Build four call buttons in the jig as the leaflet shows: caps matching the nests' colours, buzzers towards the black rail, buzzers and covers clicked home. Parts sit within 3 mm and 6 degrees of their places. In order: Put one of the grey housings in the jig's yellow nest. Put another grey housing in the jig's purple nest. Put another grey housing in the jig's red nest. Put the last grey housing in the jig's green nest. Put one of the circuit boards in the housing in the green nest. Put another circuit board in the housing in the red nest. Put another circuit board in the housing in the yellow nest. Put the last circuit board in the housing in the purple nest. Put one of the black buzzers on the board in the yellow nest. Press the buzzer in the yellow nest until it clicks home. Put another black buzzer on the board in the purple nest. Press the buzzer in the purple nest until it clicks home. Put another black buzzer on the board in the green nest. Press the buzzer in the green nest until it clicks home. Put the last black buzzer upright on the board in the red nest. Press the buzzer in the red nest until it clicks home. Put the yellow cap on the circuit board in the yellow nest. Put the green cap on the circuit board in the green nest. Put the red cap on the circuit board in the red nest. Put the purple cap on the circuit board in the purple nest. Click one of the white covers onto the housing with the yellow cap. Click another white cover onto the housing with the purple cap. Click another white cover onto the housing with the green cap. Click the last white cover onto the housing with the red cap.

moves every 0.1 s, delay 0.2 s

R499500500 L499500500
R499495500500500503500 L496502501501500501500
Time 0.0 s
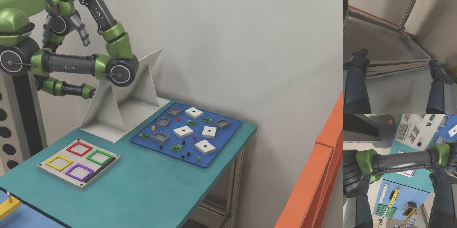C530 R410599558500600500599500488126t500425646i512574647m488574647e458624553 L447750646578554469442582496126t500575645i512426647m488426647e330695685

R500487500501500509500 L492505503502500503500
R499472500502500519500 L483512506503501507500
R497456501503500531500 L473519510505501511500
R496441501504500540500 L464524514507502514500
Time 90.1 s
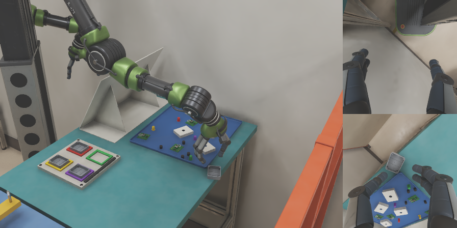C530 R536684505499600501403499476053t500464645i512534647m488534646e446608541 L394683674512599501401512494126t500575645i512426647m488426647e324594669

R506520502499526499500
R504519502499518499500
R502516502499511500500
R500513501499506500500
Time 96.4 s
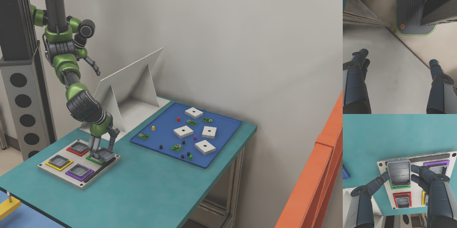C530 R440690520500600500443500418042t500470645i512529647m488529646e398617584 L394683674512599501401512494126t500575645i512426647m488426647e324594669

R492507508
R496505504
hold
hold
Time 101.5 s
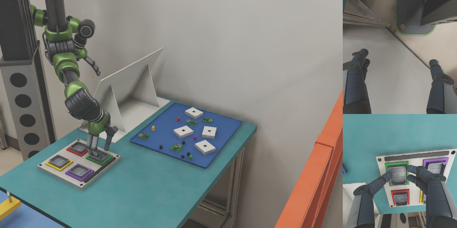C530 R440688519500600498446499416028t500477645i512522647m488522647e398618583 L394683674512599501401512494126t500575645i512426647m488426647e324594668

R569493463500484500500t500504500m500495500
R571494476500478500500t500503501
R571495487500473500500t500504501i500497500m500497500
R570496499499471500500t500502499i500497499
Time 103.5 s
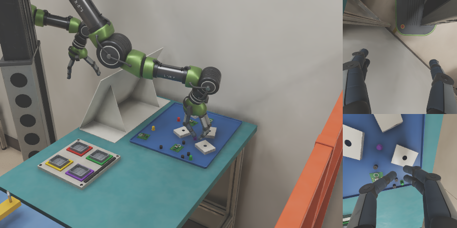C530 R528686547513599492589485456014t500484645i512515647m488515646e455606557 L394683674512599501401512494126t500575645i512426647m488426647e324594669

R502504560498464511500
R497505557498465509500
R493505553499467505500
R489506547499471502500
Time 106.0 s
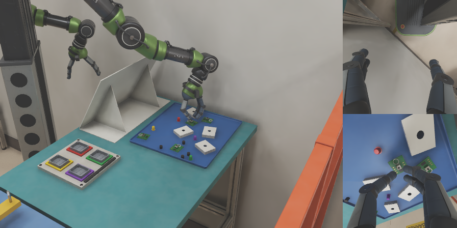C530 R525693589505600496590497543014t500484645i512515647m488515646e463599579 L394683674512599501401512494126t500575645i512426647m488426647e324594668

R499518499
R499514500
hold
R498503500500499499500
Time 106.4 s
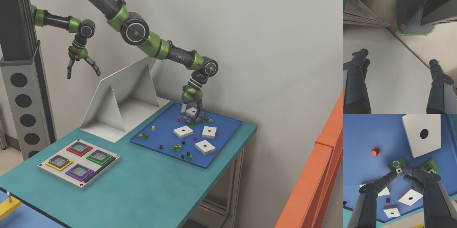C530 R525698588505600496590497543013t500485645i512515647m488515646e468594580 L394683674512599501401512494126t500575645i512426647m488426647e324594668

hold
hold
R498503499500500500500t500498501
Ri500499500
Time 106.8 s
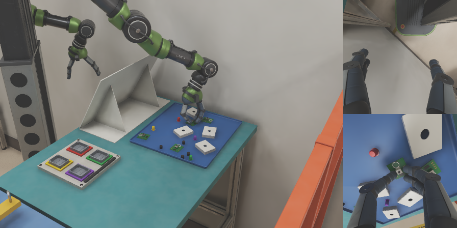C530 R525698589506600496590497544012t500485645i512515646m488515646e468594580 L394683674512599501401512494126t500575645i512426647m488426647e324594668

hold
Rt500497501
hold
Rt500503501i500495500m500495500
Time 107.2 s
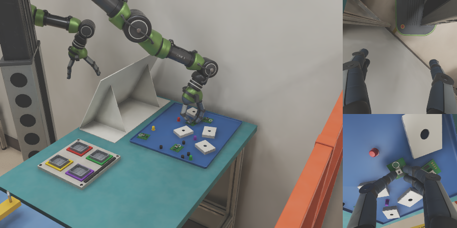C530 R525698589506600496590497544013t500485645i512515646m488515646e469593580 L394683674512599501401512494126t500575645i512426647m488426647e324594668

hold
Rt500504500
Rt500502499i500498499m500499499
Rt500502499m500499499
Rt500503499i500497499m500498499
R498501500
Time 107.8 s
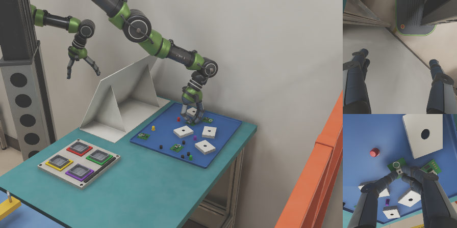C530 R525698589505600496590497544006t500488645i512512647m488510646e469593580 L394683674512599501401512494126t500575645i512426647m488426647e324594668

R498497500m500499500
R499492498500501500500
R499486495500502500500
R502482487500506500500
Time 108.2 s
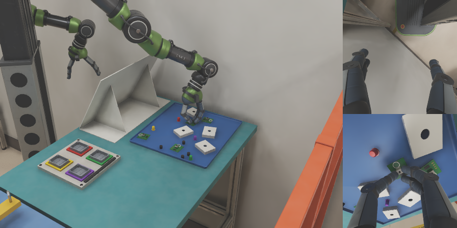C530 R525698589506600496590497544005t500488645i512512646m488509645e468594580 L394683674512599501401512494126t500575645i512426647m488426647e324594668

R503482477500511500500i500496499
R506484466500517500500
R507486457500521500500
R506489453500523498500
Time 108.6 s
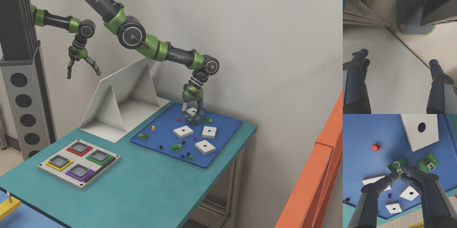C530 R525693585505600495592497539005t500489645i512512647m488509646e463599577 L394683674512599501401512494126t500575645i512426647m488426647e324594668

R504491452501524495500
R501493453501524492500
R499493454501525490500
R496494454501526490500
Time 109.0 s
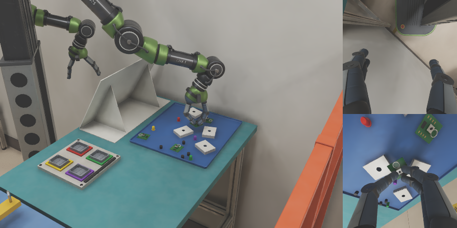C530 R528690571506600495599495515005t500489645i512512647m488509646e462601569 L394683674512599501401512494126t500575645i512426647m488426647e324594668

R495494454501526492500
R494495455501527494500
R492495455501527496500
R490496456501528497500
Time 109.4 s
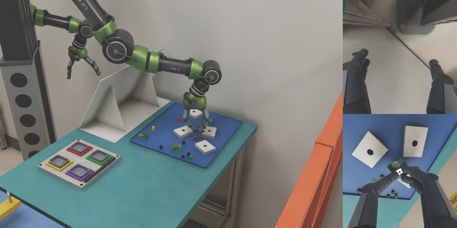C530 R527687555514599493598485485005t500489645i512512647m488509646e453607561 L394683674512599501401512494126t500575645i512426647m488426647e324594668

R487496457501528498500
R486496458502528499500
R484496459502528499500
R481497460502528500500
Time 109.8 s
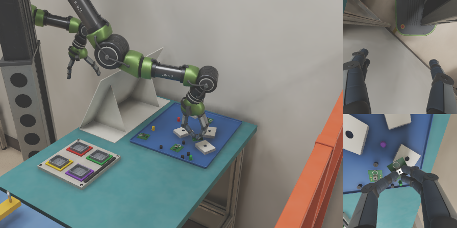C530 R524686541515598489588482456005t500489645i512512647m488509646e449609555 L394683674512599501401512494126t500575645i512426647m488426647e324594668

R479497462502528501500
R477497463503529501500
R475497465503529502500
R473497466503529502500
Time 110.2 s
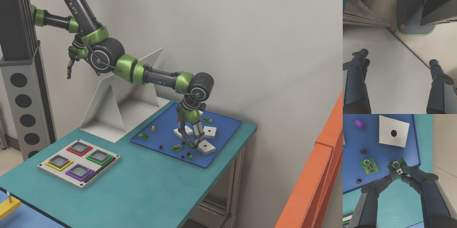C530 R519685527512599488569483430005t500489645i512512647m488509646e445610550 L394683674512599501401512494126t500575645i512426647m488426647e324594668

R471497468503528502500
R469497469503528503500
R466499472504528503500
R464499474504528504500
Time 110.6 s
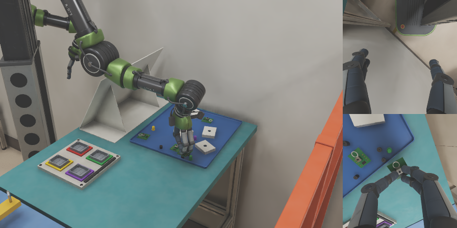C530 R510684516506599488542487410005t500489645i512512647m488509646e439612546 L394683674512599501401512494126t500575645i512426647m488426647e324594668

R463499476504527504500
R461499479504527504500
R458499482504527504500
R457499486503528503500
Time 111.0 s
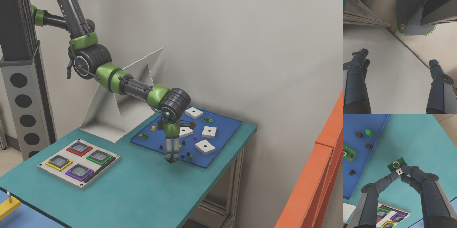C530 R499684507499600493512493401005t500489645i512512647m488509646e433614544 L394683674512599501401512494126t500575645i512426647m488426647e324594668

R456499489502528502500
R455500493500528501500
R454501497500528500500
R453501502500527500500
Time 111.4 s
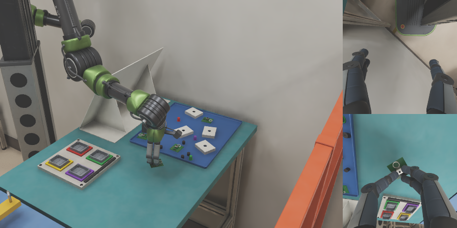C530 R485684501494600498481497402005t500489645i512512647m488509646e424616546 L394683674512599501401512494126t500575645i512426647m488426647e324594668

R453501506500527500500
R453501510499526500500
R452502515499525500500
R452503520499524500500
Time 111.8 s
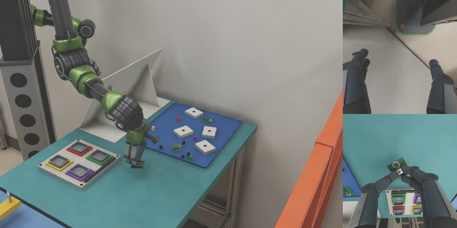C530 R469684501493600501451497413005t500489645i512512647m488509646e413619554 L394683674512599501401512494126t500575645i512426647m488426647e324594669

R452504526500523501500
R454505530500520501500
R458505532500515501500
R463506532500511500500
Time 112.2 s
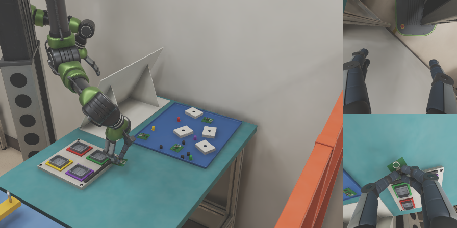C530 R454685507494600502429497430005t500489645i512512647m488509646e403620569 L394683674512599501401512494126t500575645i512426647m488426647e324594669

R468506532
R474507529
R479507525
R485507519
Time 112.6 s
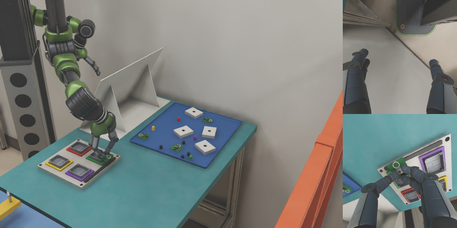C530 R441687518494600503419497442005t500489645i512512647m488509646e397617584 L394683674512599501401512494126t500575645i512426647m488426647e324594669

R490508513500500501500
R495506508
hold
hold
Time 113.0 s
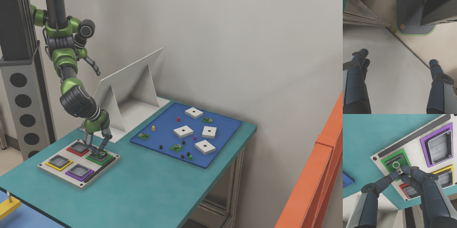C530 R435690525494600503419497442005t500489645i512512647m488509646e396615592 L394683674512599501401512494126t500575645i512426647m488426647e324594669

hold
hold
R500500500
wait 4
R501501500
hold
hold
R500500500
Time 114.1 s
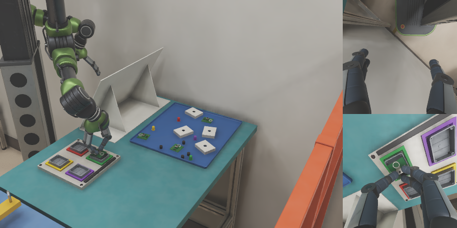C530 R434691526494600503419497442005t500489645i512512647m488509646e395615593 L394683674512599501401512494126t500575645i512426647m488426647e324594668

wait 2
R500501501500503499500
R501502501500506498500
R501505501
R501507500500504499500
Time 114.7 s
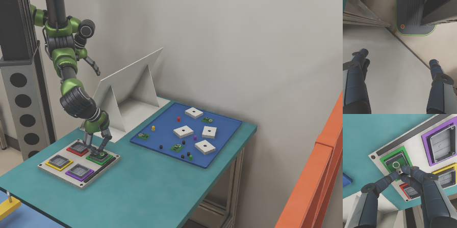C530 R434691526494600503418497443005t500489645i512512647m488509646e395615593 L394683674512599501401512494126t500575645i512426647m488426647e324594668

R500508500
R500507500
hold
hold
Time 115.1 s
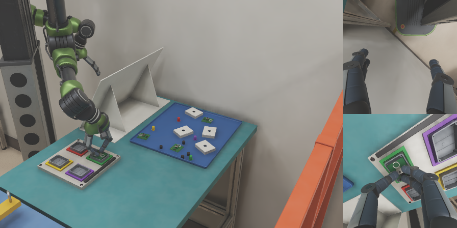C530 R435693526495600504415498447005t500489645i512512647m488509646e396615594 L394683674512599501401512494126t500575645i512426647m488426647e324594668

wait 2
Rt500501500i500498499
R500499500t500501500i500499500
R500497500t500498500i500502500m500502500
R500495500t500497500i500503500m500503500
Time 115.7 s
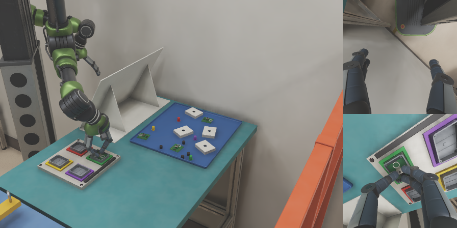C530 R435694526495600503415498447005t500489645i512512647m488509646e396615593 L394683674512599501401512494126t500575645i512426647m488426647e324594668

R502488497500499500500
R506482491500498500500m500503500
R518478477500496500500t500499500m500503501
R531479464500494500500t500499500
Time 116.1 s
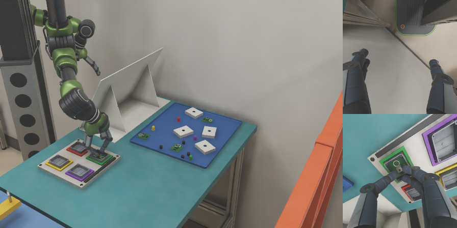C530 R435692526495600504415498447010t500486645i512514647m488511646e396615594 L394683674512599501401512494126t500575645i512426647m488426647e324594668

R547482454500492500500
R558485452500491501500
R568489457500491501500t500499500m500501500
R574491465500491500500
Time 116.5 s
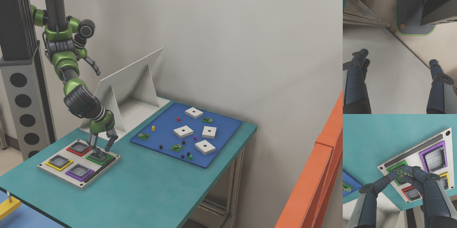C530 R443685516495600503419498442012t500485645i512515647m488514646e398618583 L394683674512599501401512494126t500575645i512426647m488426647e324594668

R579493476500492499500
R581495486500492499500
R582496498500492499500
R582498509500492500500
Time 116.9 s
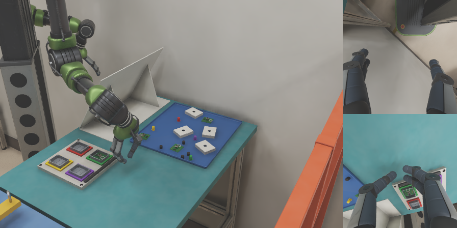C530 R466683503494600502425497434014t500484645i512515647m488514646e408620561 L394683674512599501401512494126t500575645i512426647m488426647e324594668

R580499521500493499500
R577500531500493499500
R571501543500494499500
R565501551500495499500
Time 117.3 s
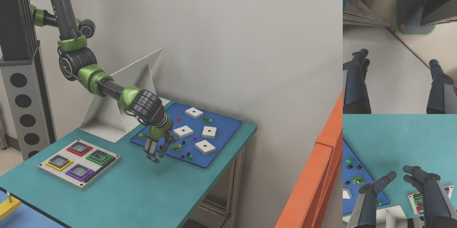C530 R493682504493600502431496427014t500484645i512515647m488515646e422617548 L394683674512599501401512494126t500575645i512426647m488426647e324594668

R558502560500496499500
R551503566500496499500
R544504572
R538505575500497499500
